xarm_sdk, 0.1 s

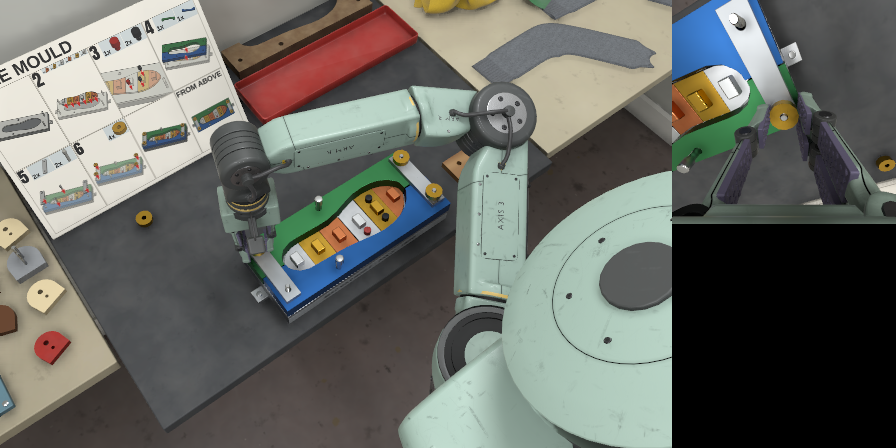R 618 100 88, 0 0 -100, 42 91 0, 27. Base. Camera 143 312 1038, 39 -31 -87, -60 -80 2
arm.set_servo_cartesian([618.2, 99.6, 88.4, 179.9, 0.0, 155.3])
arm.set_gripper_position(192)
base.move(0.0, 0.0, 0.0)

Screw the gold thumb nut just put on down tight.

arm.set_servo_cartesian([619.0, 99.0, 87.4, 179.9, 0.0, 125.3])
arm.set_gripper_position(101)
